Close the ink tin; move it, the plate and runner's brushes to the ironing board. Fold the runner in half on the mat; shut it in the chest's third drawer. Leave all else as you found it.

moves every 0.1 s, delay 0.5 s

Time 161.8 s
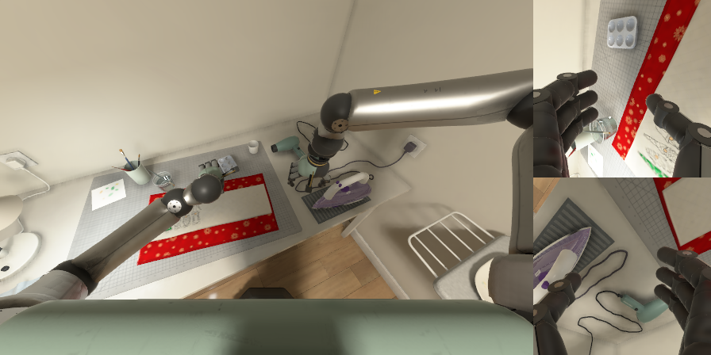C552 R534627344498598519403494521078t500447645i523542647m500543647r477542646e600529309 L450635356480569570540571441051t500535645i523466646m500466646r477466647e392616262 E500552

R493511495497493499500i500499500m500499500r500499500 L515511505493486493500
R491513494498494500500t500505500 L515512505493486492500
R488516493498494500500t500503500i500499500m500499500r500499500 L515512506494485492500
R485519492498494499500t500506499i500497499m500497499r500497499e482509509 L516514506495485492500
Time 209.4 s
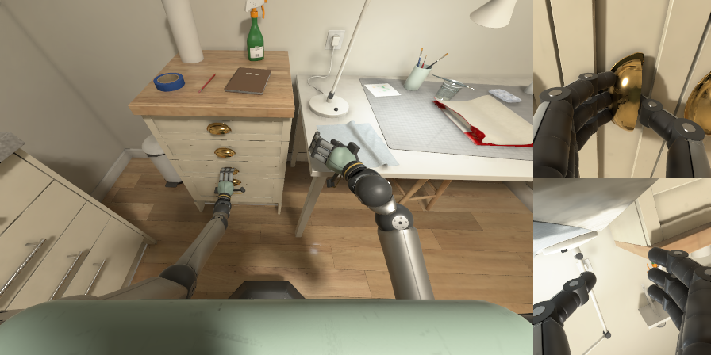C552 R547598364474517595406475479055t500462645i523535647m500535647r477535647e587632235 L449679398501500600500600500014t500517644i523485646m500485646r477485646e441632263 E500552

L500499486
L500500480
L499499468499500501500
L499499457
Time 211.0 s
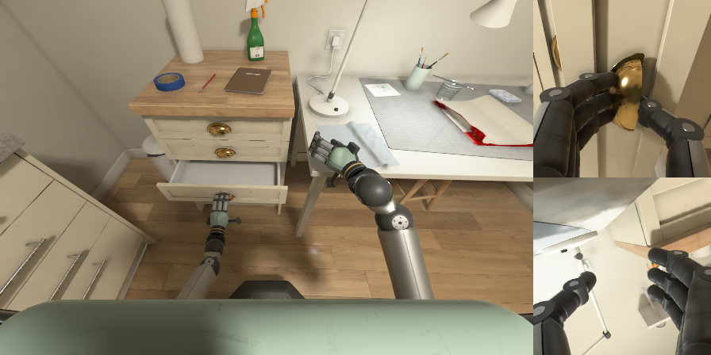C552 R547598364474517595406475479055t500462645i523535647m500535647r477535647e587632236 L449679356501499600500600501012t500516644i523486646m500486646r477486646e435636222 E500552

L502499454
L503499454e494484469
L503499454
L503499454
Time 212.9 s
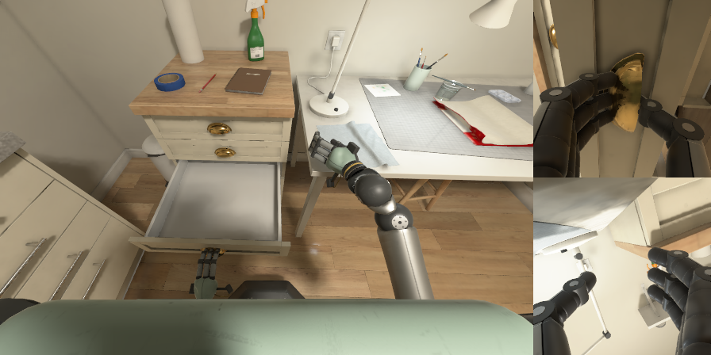C552 R547598364474517595406475479055t500462645i523535647m500535647r477535647e588632236 L448679296501499600500600501012t500516644i523486646m500486646r477486646e430615178 E500552

L501499499t500507500i500492500m500493500r500491500
Lt500512500i500489500m500490500r500489500
Lt500514500i500488500m500488500r500488500
Lt500513500i500488500m500488500r500489500
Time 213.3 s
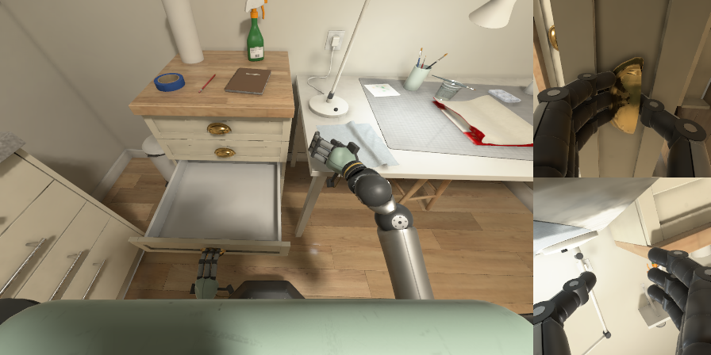C552 R547598364474517595406475479055t500462645i523535647m500535647r477535647e587632236 L449679296501500600500600500017t500519644i523484646m500484646r477484647e430615178 E500552

Li500491500m500490500r500491500
Li500494500
hold
hold
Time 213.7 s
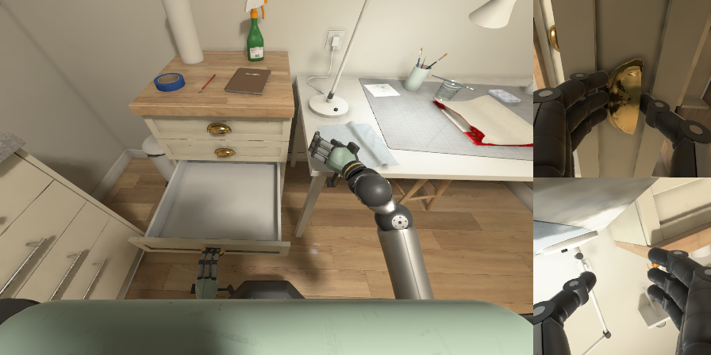C552 R547598364474517595406475479055t500462645i523535647m500535647r477535647e587632236 L449679296501500600500600500033t500527645i523476646m500476646r477475647e430615178 E500552

hold
hold
hold
hold
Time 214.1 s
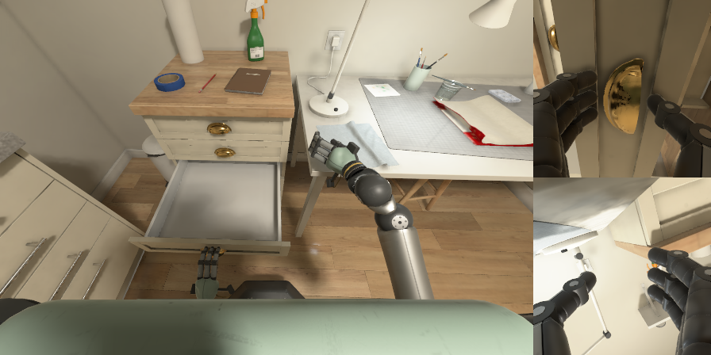C552 R547598364474517595406475479055t500462645i523535647m500535647r477535647e587632236 L449679296500500600500600500054t500537644i523465646m500465646r477465647e430615178 E500552

hold
L500499499
L500499494
L500499488
L499497481
L499491478
L500473485
L501456495
L500447501
L500446502
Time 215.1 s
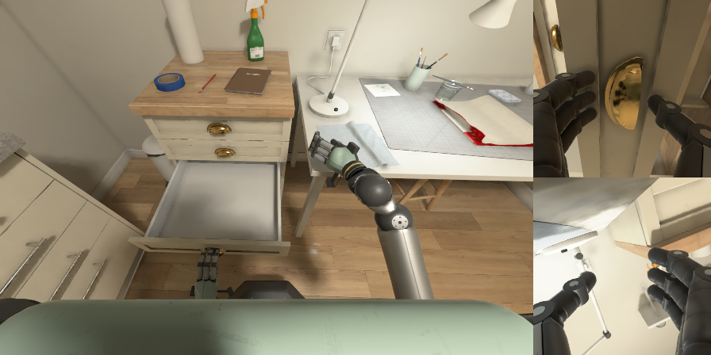C552 R547598364474517595406475479055t500462645i523535647m500535647r477535647e587632236 L449679293500500600500600500055t500537644i523465646m500464646r477465647e430614176 E500552

L500446503
L500448507
L500459522498500500500
L501472538495500501500
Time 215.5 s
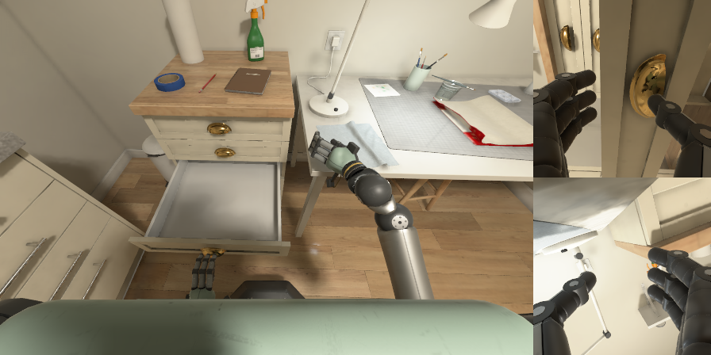C552 R547598364474517595406475479055t500462645i523535647m500535647r477535647e587632236 L449668287500501600500600499055t500537644i523465646m500464646r477465647e427606169 E500552

L501483548493500501500
L501489552492500500500
L500492552491500500500
L500493552491499500500
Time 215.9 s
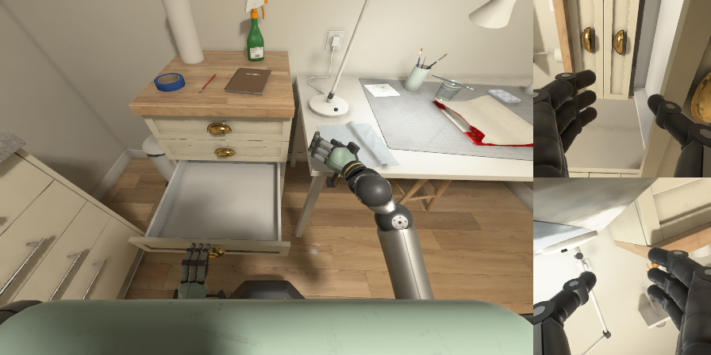C552 R547598364474517595406475479055t500462645i523535647m500535647r477535647e587632236 L449645289500501600500600499055t500537644i523465646m500464646r477465647e421595162 E500552

L500492553491499500500
L500492552491500500500
L500492553491500500500
L500493550492499500500
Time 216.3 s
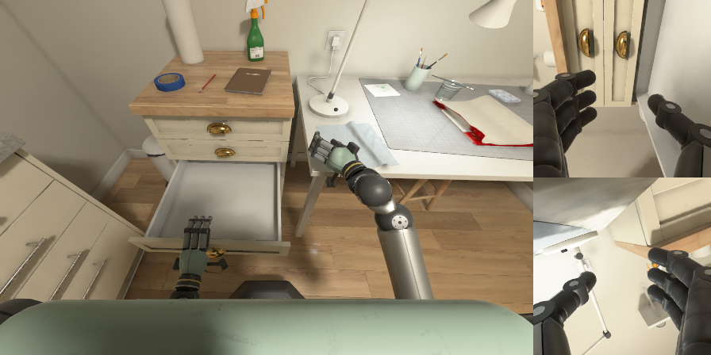C552 R547598364474517595406475479055t500462645i523535647m500535647r477535647e587632236 L449636309500511599500599489055t500537644i523464646m500464646r477465647e422605170 E500552

L500494540493500500500
L500495528495500500500
L500497514497500500500
hold
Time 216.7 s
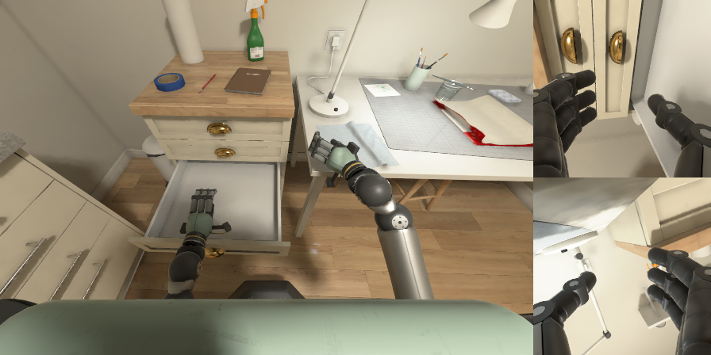C552 R547598364474517595406475479055t500462645i523535647m500535647r477535647e587632236 L449633332499524597500597476055t500537644i523464646m500464646r477465647e427623189 E500552

hold
hold
hold
R500497499 L500497500
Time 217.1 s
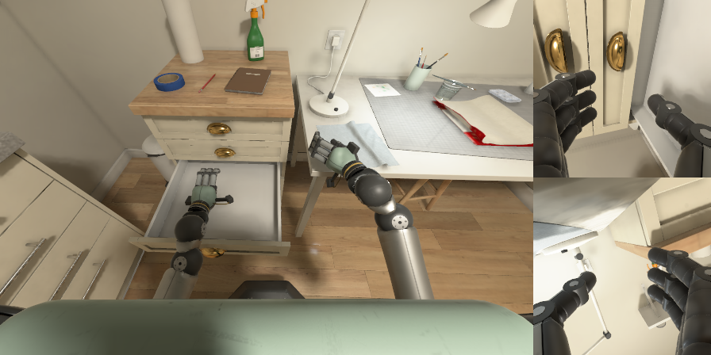C552 R547598364474517595406475479055t500462645i523535647m500535647r477535647e587632236 L449631350499533594500594467055t500537644i523464646m500464646r477465647e431633210 E500552

R500493499e500494500 L500493500e498494501
R500489499e499489499 L500489499e498488500
R499485499e499484499 L500485499e499484499
R499482499e500482500 L500482499e500482500
R500477499e501479502 L500477500e500480501
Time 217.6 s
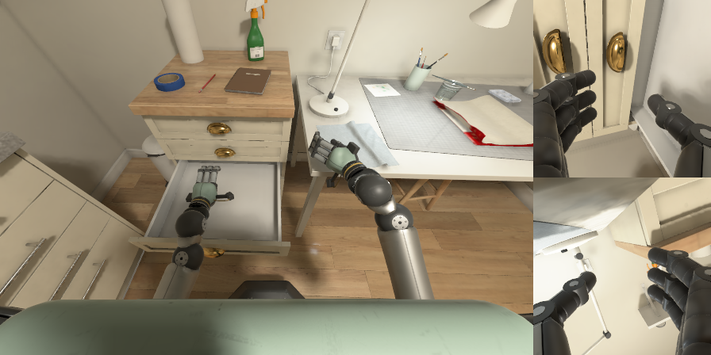C552 R547598364474517595406475479055t500462645i523535647m500535647r477535647e587632236 L449631351499534594500594466055t500537644i523464646m500464646r477465647e431633211 E500552

R500474499e502478504 L500474499e501480501
R500474499e502479504 L500474499e501480501
R500477499e501479502 L499477499e500480501
R500479499e500480501 L499480499e500480500
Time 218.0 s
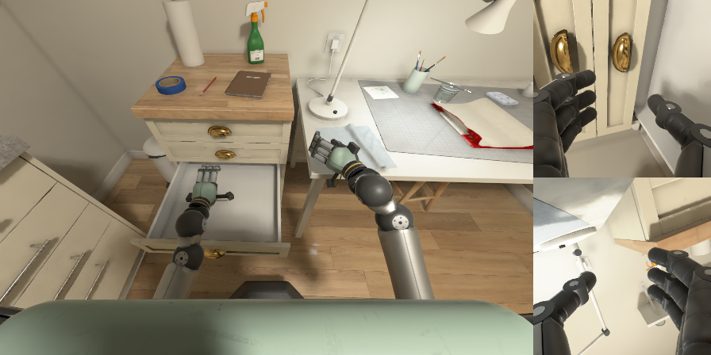C552 R547598364474517595406475479055t500462645i523535647m500535647r477535647e587632236 L449631351499534594500594466055t500537644i523464646m500464646r477465647e431633211 E500552

R499479499e500480501 L500480499e500480500
R499480499e499480500 L500481499e500480500
R500479500e500479500 L500479500e500479500
R500477499e500478501 L499478499e500479500
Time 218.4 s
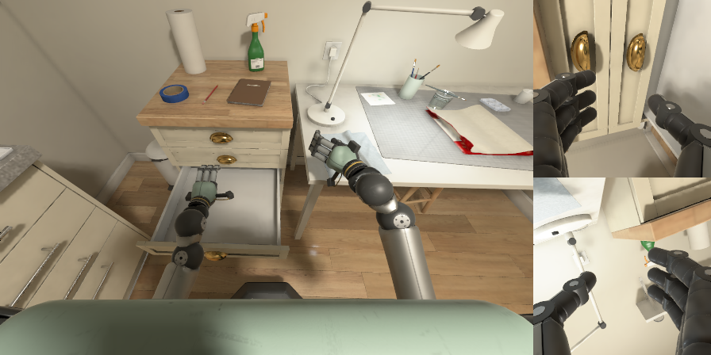C552 R547597364474517595406475479055t500462645i523535647m500535647r477535647e588632237 L449629351499534594500594466055t500537644i523464646m500464646r477465647e431633212 E500552

R500478499e500479500 L500479499e500479500
R500478499e500479500 L500478499e500479500
R500477499e500479501 L500477499e500479501
R500478499e500479501 L500478499e500479501
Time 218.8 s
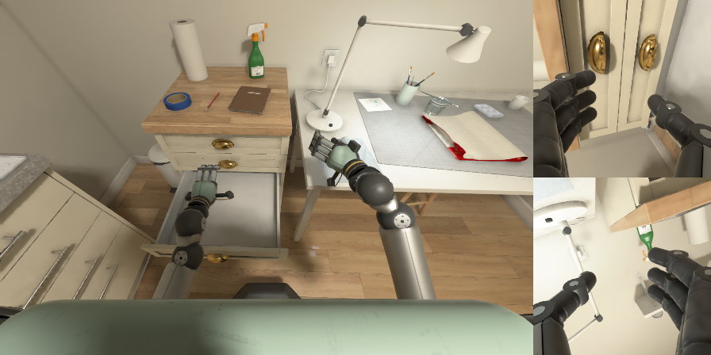C552 R547596364474517595406475479055t500462645i523535647m500535647r477535647e588632237 L449629351499534594500594466055t500537644i523464646m500464646r477465647e431633212 E500552

R499480499e499480500 L500480499e500480500
R499479499e500480500 L499479500e500480500
R500479499e500480500 L499479500e500480500
R500478499e500480501 L500479499e500480500
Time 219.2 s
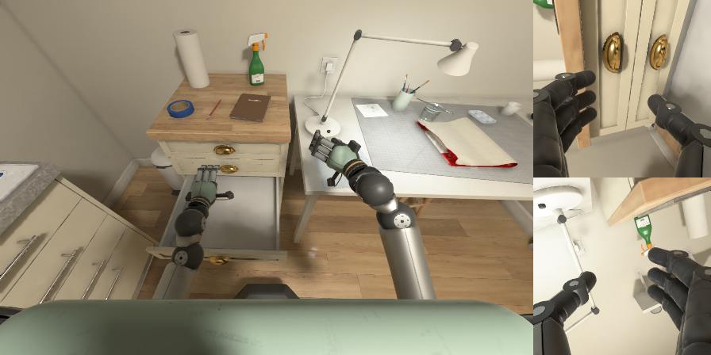C552 R547596364474517595406475479055t500462645i523535647m500535647r477535647e588632237 L449629351499534594500594466055t500537644i523464646m500464646r477465647e431633212 E500552

R500479499e499480500 L500480499e500480500
R499479499e500480500 L500479499e500479500
R499480499e500479500 L500479499e500479500
R500477499e500479501 L500477499e500479500
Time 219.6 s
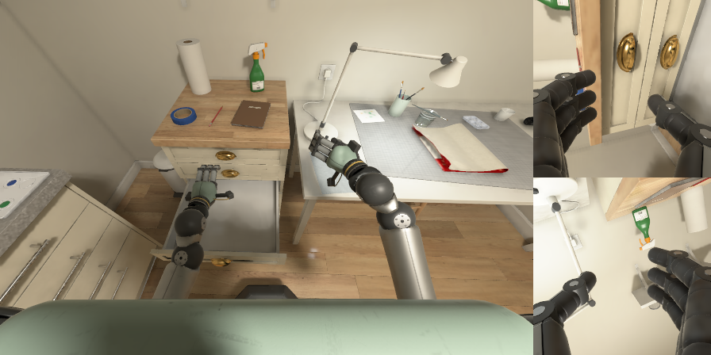C552 R547596364474517595406475479055t500462645i523535647m500535647r477535647e588632237 L449629351499534594500594466055t500537644i523464646m500464646r477465647e431633212 E500552

R500479499e500480500 L500479499e500480500
R500479499e500480500 L499479499e500480500
R500480499e499480500 L499480499e499479500
R499478499e500480501 L500479499e500480500
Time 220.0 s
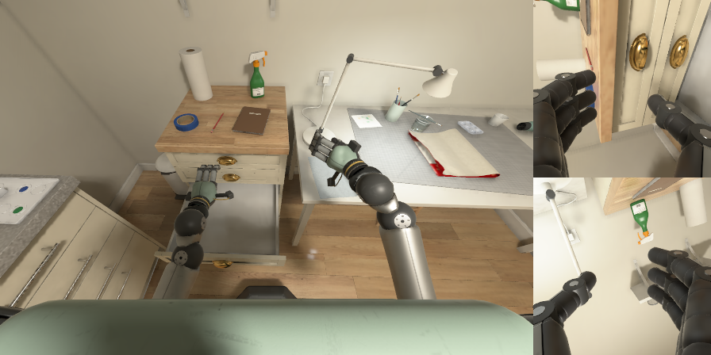C552 R547596364474517595406475479055t500462645i523535647m500535647r477535647e588632237 L449629351499534594500594466055t500537644i523464646m500464646r477465647e431633212 E500552

R499478499e500479501 L500479499e500480501
R500480499e499480499 L500480499e500480500
R500483499e498480497 L500483499e499479499
R500487499e497482496 L500487499e499481499
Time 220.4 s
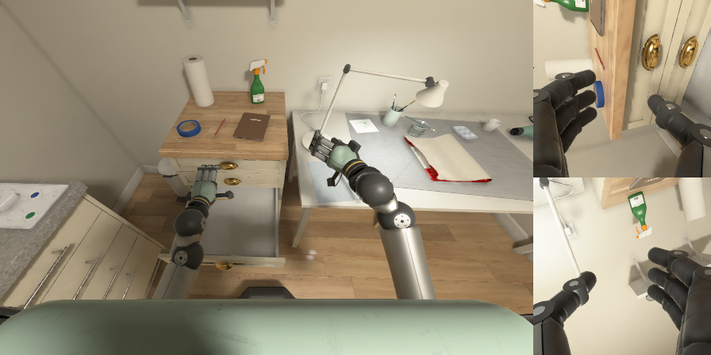C552 R547596364474517595406475479055t500462645i523535647m500535647r477535647e588632237 L449629351499534594500594466055t500537644i523464646m500464646r477465647e431633212 E500552

R499491499e498489497 L499491499e499488499
Re499496500 Le500496500
R500498499
hold
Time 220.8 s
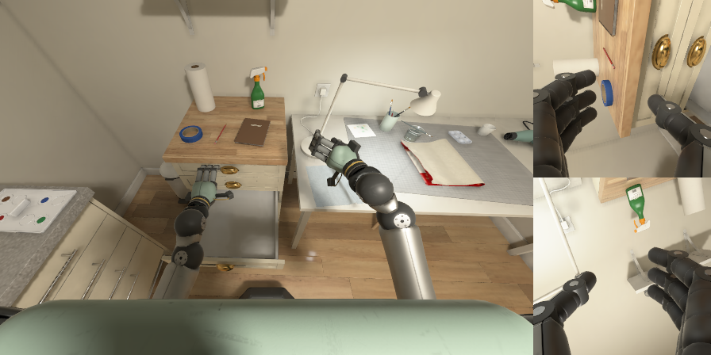C552 R547596364474517595406475479055t500462645i523535647m500535647r477535647e588632237 L449629351499534594500594466055t500537644i523464646m500464646r477465647e431633212 E500552

hold
L500498499
hold
B500498500
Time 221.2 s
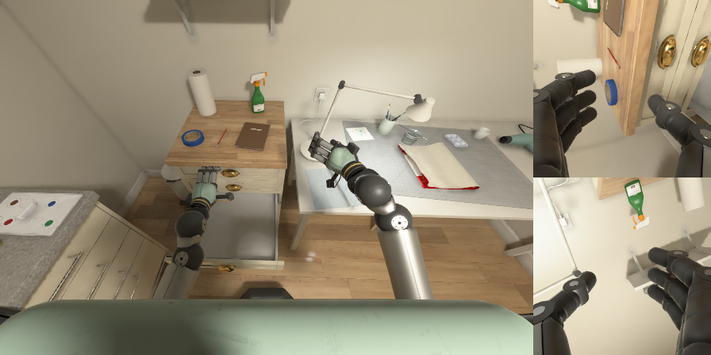C552 R547598364474517595406475479055t500462645i523535647m500535647r477535647e587632236 L449631351499534594500594466055t500537644i523464646m500464646r477465647e431633211 E500552

B500493500
B500487500
B501481500
B501475500
B501470499
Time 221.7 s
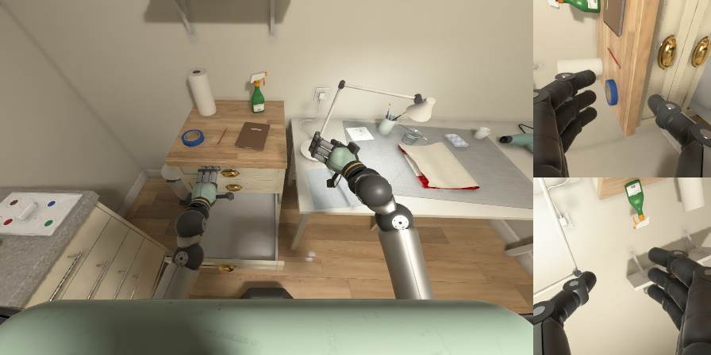C552 R547598364474517595406475479055t500462645i523535647m500535647r477535647e587632236 L449631351499534594500594466055t500537644i523464646m500464646r477465647e431633211 E500552

B501465499
B501460500
B501455500
B501450499
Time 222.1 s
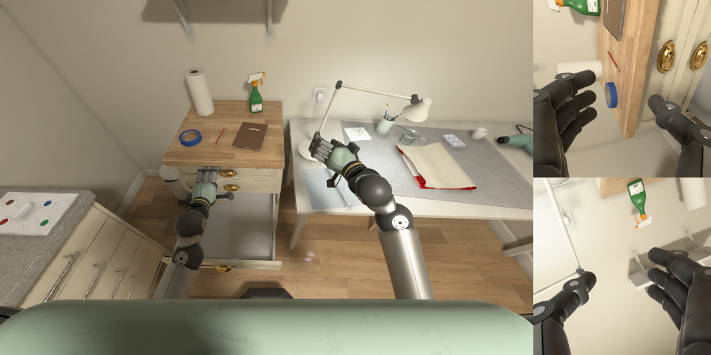C552 R548598364474517595406475479055t500462645i523535647m500535647r477535647e588632236 L449631351499534594500594466055t500537644i523464646m500464646r477465647e432633211 E500552

B502446499
B502443500
B502440500
B502437499
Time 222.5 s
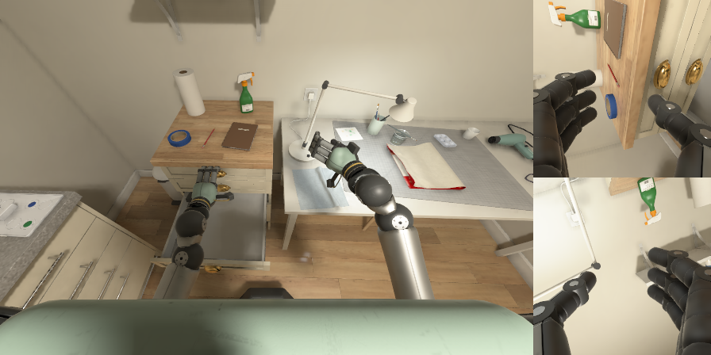C552 R548598364474517595406475479055t500462645i523535647m500535647r477535647e588632236 L449631351499534594500594466055t500537644i523464646m500464646r477465647e431633211 E500552

B502433499
B502430499
B502430499
B502429499
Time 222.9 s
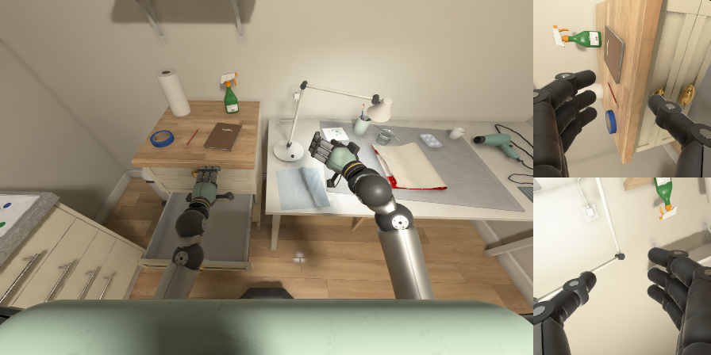C552 R548598364474517595406475479055t500462645i523535647m500535647r477535647e588632236 L449631351499534594500594466055t500537644i523464646m500464646r477465647e431633211 E500552

B502427499
B502425499
B502425499
B502426500
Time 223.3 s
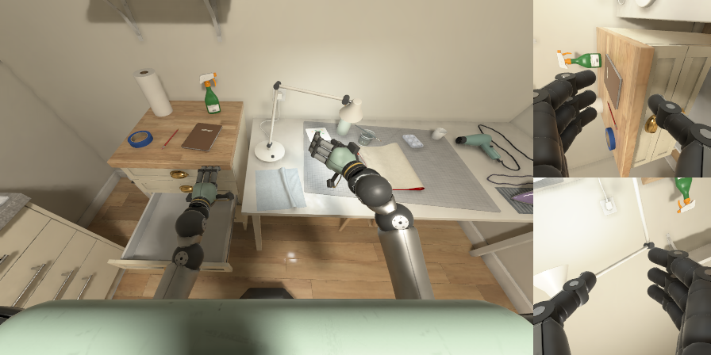C552 R548598364474517595406475479055t500462645i523535647m500535647r477535647e588632236 L449631351499534594500594466055t500537644i523464646m500464646r477465647e431633211 E500552

B502428500
B502430499
B502431499
B502432499
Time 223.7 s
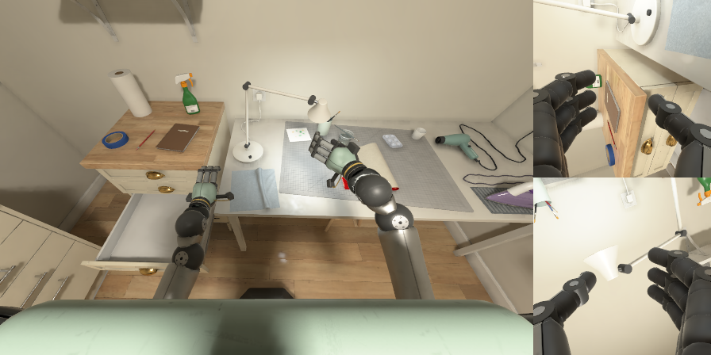C552 R548598364474517595406475479055t500462645i523535647m500535647r477535647e588632236 L449631351499534594500594466055t500537644i523464646m500464646r477465647e432633211 E500552

B502434499
B502438499
B502443500
B501446500
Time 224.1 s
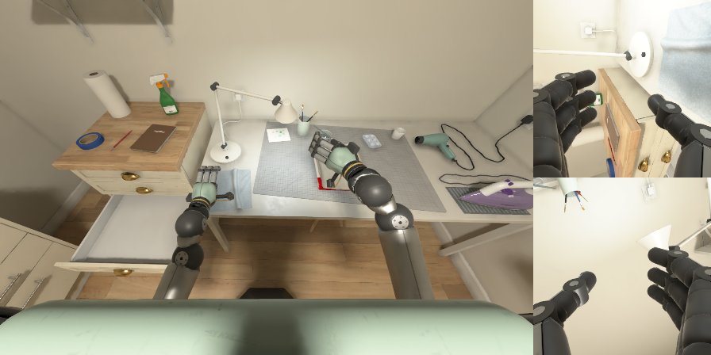C552 R547598364474517595406474479055t500462645i523535647m500535647r477535647e587632236 L449631351499534594500594466055t500537644i523464646m500464646r477465647e430633211 E500552

B501450500
B501454499
B501460499
B501465500
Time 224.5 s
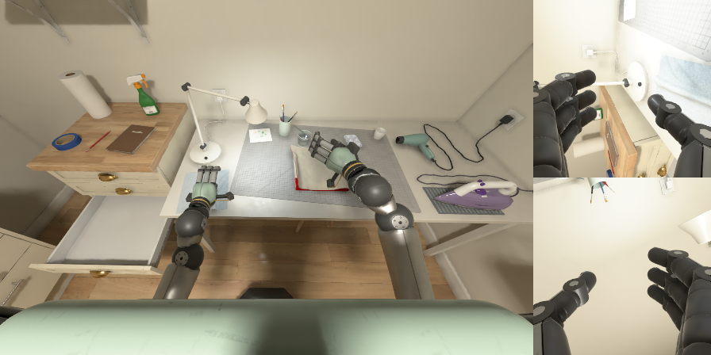C552 R547598364474517595406474479055t500462645i523535647m500535647r477535647e587632236 L449631351499534594499594466055t500537644i523464646m500464646r477465647e430633211 E500552

B501470500
B501474500
B501480499
B501486500
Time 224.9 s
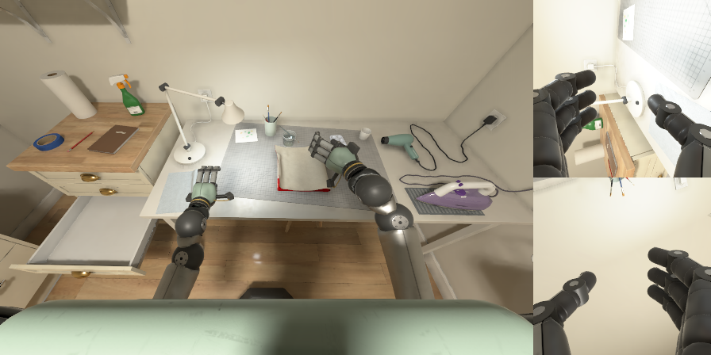C552 R547598364474517595406475479055t500462645i523535647m500535647r477535647e587632236 L449631351499534594500594466055t500537644i523464646m500464646r477465647e430633211 E500552

B500492500
B500496500
B502495502
B505488506
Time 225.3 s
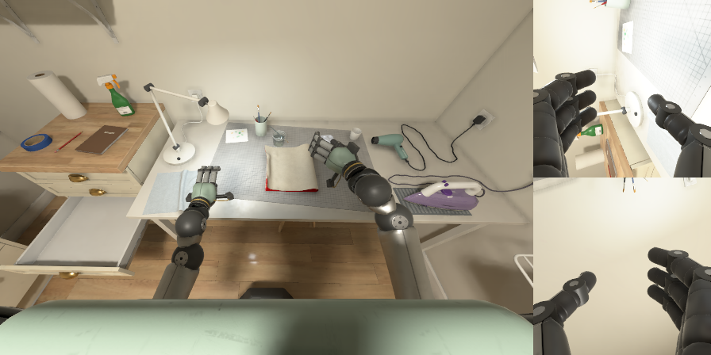C552 R547598364474517595406475479055t500462645i523535647m500535647r477535647e587632236 L449631351499534594500594466055t500537644i523464646m500464646r477465647e430633211 E500552

B508480510
L504499501500500500500 B512472513
B515464516
B518458519
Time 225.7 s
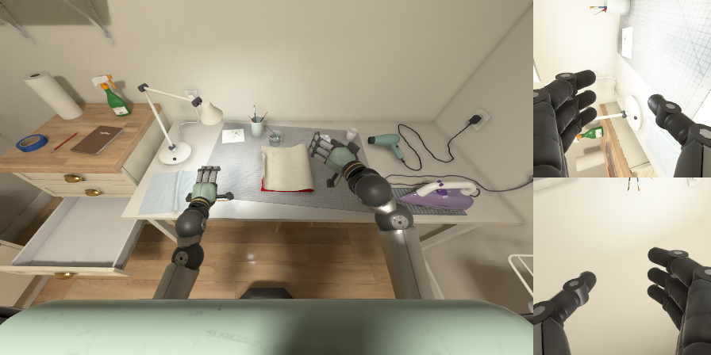C552 R547598364474517595406475479055t500462645i523535647m500535647r477535647e587632236 L449631351499534594500594466055t500537644i523464646m500464646r477465647e430633211 E500552

B520452522
B522449524
B524444526
B526439528
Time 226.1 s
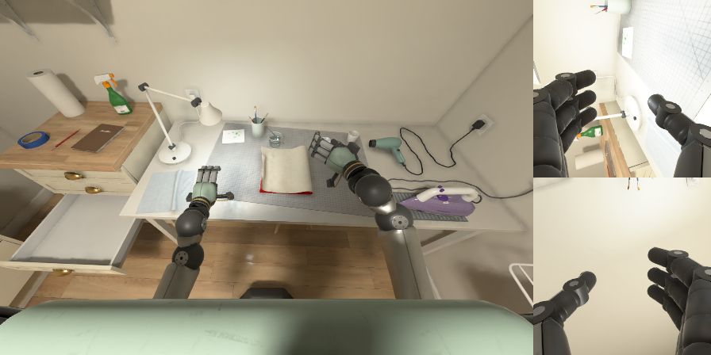C552 R548598364474517595406475479055t500462645i523535647m500535647r477535647e588632236 L449631351499534594500594466055t500537644i523464646m500464646r477465647e432633212 E500552

B527437529
B528435530
B528436530
B528436530
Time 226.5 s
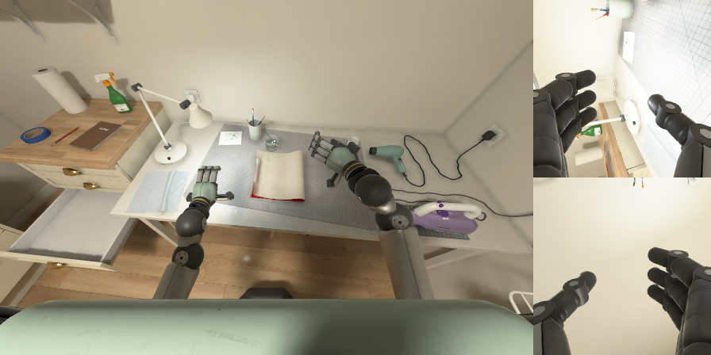C552 R547598364474517595406475479055t500462645i523535647m500535647r477535647e587632236 L449631351499534594500594466055t500537644i523464646m500464646r477465647e431633212 E500552

B527437529
B526439528
B525442527
B523447525
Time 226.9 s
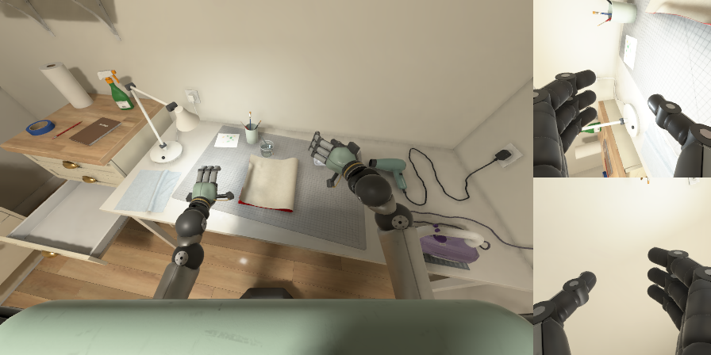C552 R547598364474517595406475479055t500462645i523535647m500535647r477535647e587632236 L449631351499534594500594466055t500537644i523464646m500464646r477465647e431633212 E500552

B521451522
B518457519
B515464517
B512471514
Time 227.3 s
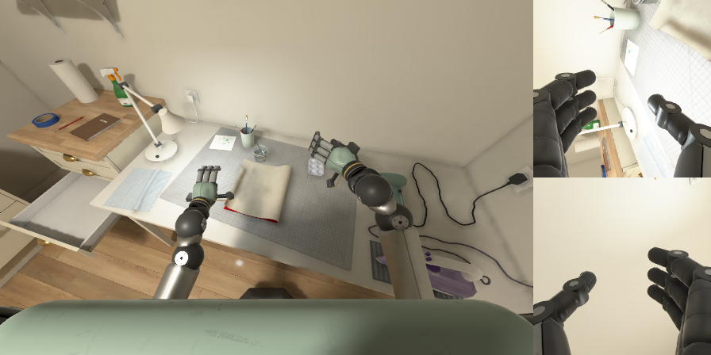C552 R547598364474517595406475479055t500462645i523535647m500535647r477535647e587632236 L449631351499534594500594466055t500537644i523464646m500464646r477465647e431633211 E500552

B509478510
B506486507
B502494503
hold
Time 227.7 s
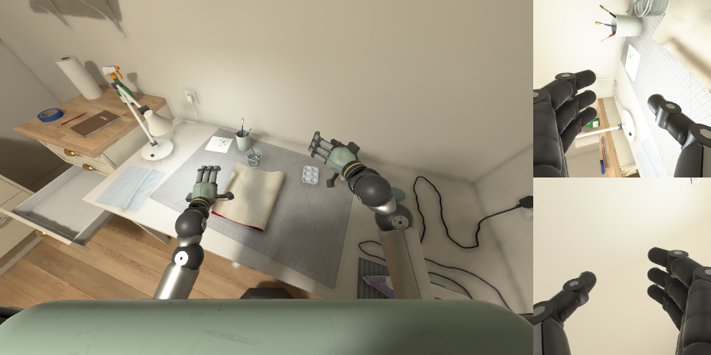C552 R547598364474517595406475479055t500462645i523535647m500535647r477535647e587632236 L449631351499534594500594466055t500537644i523464646m500464646r477465647e430633211 E500552

hold
hold
hold
hold
